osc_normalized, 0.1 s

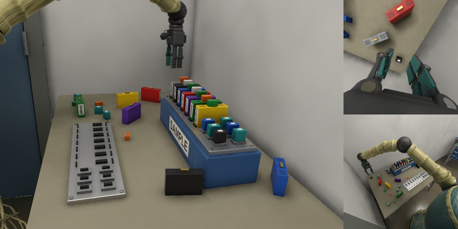R 955 -145 162, -1 0 -100, 32 95 0, 46. Base. Camera -18 -1094 435, 67 65 -37, 71 -70 5

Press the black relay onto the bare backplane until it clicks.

[0.074, -0.014, -0.111, -0.001, 0.001, -0.016, 0.18, 0.000, 0.000, 0.000]
